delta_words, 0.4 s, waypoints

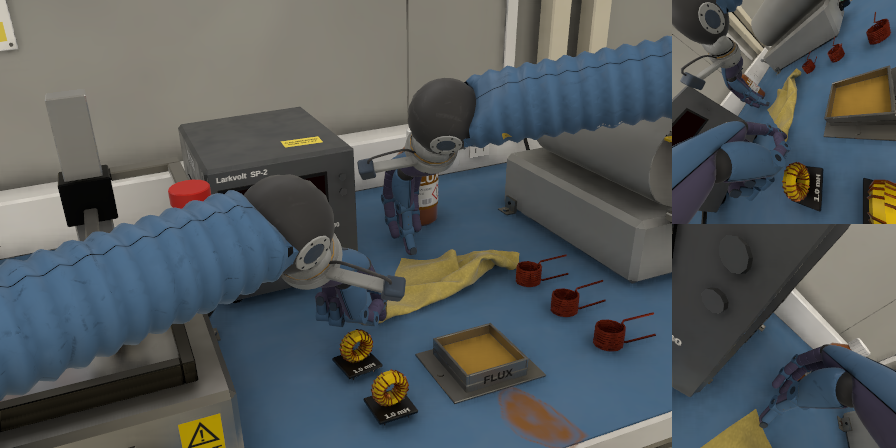R 78 435 868, -1 100 5, -22 -5 97, 33, tips 15 18 144, 23 66 143, 6 66 142, -11 67 138. L -8 454 629, 2 100 5, -32 5 -94, 0, tips 35 -90 107, 30 -119 142, 6 -31 68, -9 -29 62. Camera 463, -2 43 90, 100 5 0

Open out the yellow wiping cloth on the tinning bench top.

R right 2 down 2 near 16 tipnear 4 ccw 14 tipright 1 open 1t500499500i500499500m500500500r500500500 L right 1 down 4 tipnear 1 tipleft 1t500500500i499505502m500501500r500500500
